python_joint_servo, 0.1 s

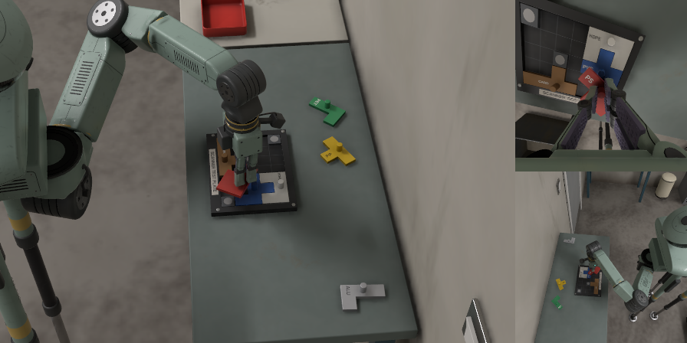R joints -68 112 68 120 60 97 -69, 593 7 972, 0 0 -100, 19 -98 0, 11. Torso joints 590. Base. Camera 426 -1115 2262, 11 65 -75, 98 -17 0
arm.servo_j([-1.187, 1.956, 1.178, 2.090, 1.043, 1.690, -1.206])
arm.gripper.move(0.011)
torso.move(0.590)
base.move(0.000, 0.000, 0.000)

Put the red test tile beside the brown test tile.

arm.servo_j([-1.256, 1.966, 1.193, 2.103, 1.042, 1.668, -1.475])
arm.gripper.move(0.007)
